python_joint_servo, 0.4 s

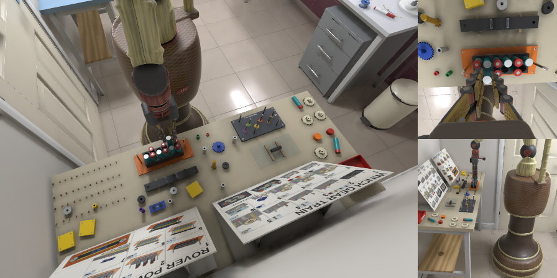R joints 25 7 36 108 0 28 -12, 438 -194 114, 0 -1 -100, -22 -98 0, 16. Torso joints 249. Base. Camera 812 -298 774, -38 29 -88, 57 82 2
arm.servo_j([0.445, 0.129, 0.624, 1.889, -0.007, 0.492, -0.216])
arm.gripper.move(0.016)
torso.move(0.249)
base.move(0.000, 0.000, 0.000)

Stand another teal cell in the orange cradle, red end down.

arm.servo_j([0.444, 0.133, 0.627, 1.889, -0.008, 0.486, -0.214])
arm.gripper.move(0.000)
